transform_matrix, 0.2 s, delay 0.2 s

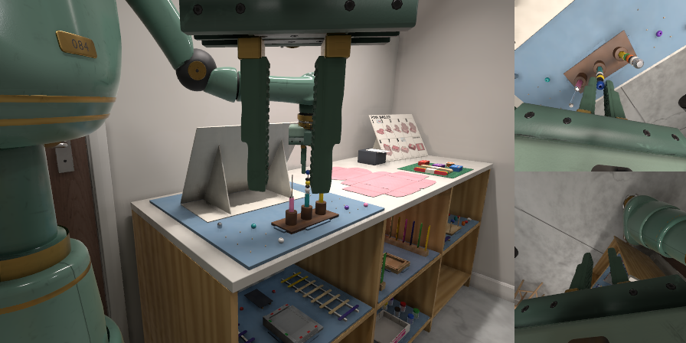R 417 -168 1102, 0 0 -100, -100 -8 0, 26. L 421 475 961, -1 10 -99, 100 4 0, 13. Base. Camera 430 -345 1142, -18 96 -23, 98 18 0
right matrix: 0.076 -0.997 -0.003 0.417 -0.997 -0.076 -0.002 -0.168 0.002 0.003 -1.000 1.102; gripper: 0.026
left matrix: -0.040 0.999 -0.009 0.421 0.994 0.041 0.105 0.475 0.105 -0.005 -0.994 0.961; gripper: 0.013
base: 0.000 0.000 0.000

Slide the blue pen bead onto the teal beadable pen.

right matrix: 0.076 -0.997 -0.003 0.417 -0.997 -0.076 -0.002 -0.169 0.002 0.003 -1.000 1.102
left matrix: -0.041 0.999 -0.001 0.421 0.994 0.041 0.103 0.475 0.103 0.003 -0.995 0.953; gripper: 0.010
